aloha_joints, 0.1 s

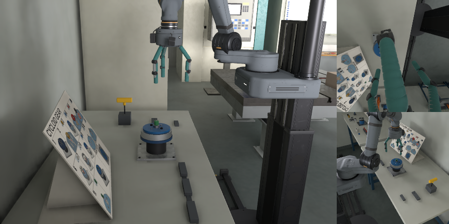R joints 25 -59 16 107 -18 67 61, 472 119 283, 0 0 -100, -71 -71 0, 128. Torso joints 833. Base. Camera 558 1329 532, -7 -95 -30, -100 7 2
[0.434, -1.031, 0.280, 1.871, -0.313, 1.163, 1.063, 1.00, 0.833, 0.000, 0.000, 0.000]

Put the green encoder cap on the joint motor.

done
